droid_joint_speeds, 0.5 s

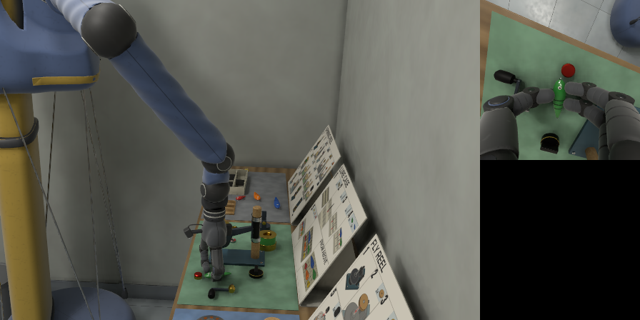R joints 63 78 -113 93 -40 -7 12, 457 -708 13, -1 1 -100, -1 100 1, 15, tips 0 -20 159, 15 17 160, -15 17 160. Torso joints 920. Camera 170 -2038 811, 24 92 -32, 97 -25 3

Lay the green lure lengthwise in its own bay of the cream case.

[0.06, 0.09, 0.06, 0.10, -0.13, -0.02, 0.00, 1.00, 0.000, 0.000, 0.000, 0.000, 0.000, 0.000, 0.000, 0.000, 0.000, 0.000]
